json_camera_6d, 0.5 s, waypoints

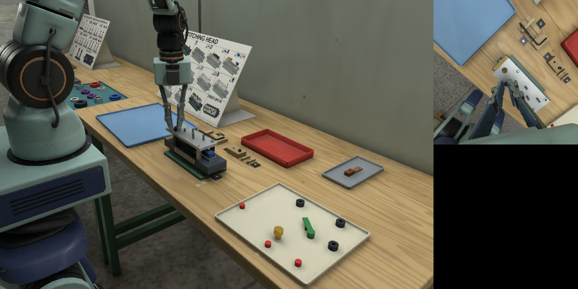R -119 -61 1045, 0 90 45, 99 -6 14, 14. Base. Camera 522, 1 -90 -45
{"arm": {"position": [-0.119, -0.061, 1.045], "rotation": [-0.152, -0.441, 0.885, 0.988, -0.064, 0.138], "gripper": 0.014}, "base": [0.000, 0.000, 0.000]}

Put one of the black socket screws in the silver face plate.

{"arm": {"position": [-0.120, -0.059, 1.047], "rotation": [-0.951, -0.144, 0.274, 0.309, -0.421, 0.853], "gripper": 0.015}, "base": [0.000, 0.000, 0.000]}
